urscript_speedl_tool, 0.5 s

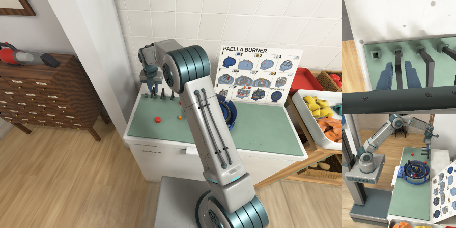R -98 571 626, 1 100 10, 99 0 -13, 23. Base. Camera 661, 0 78 62, 100 0 0

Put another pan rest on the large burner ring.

speedl(in_tool([0.006, 0.001, -0.057, 0.00, 0.00, 0.00]), a=5)
rq_move(255)
set_base([0.000, 0.000, 0.000])
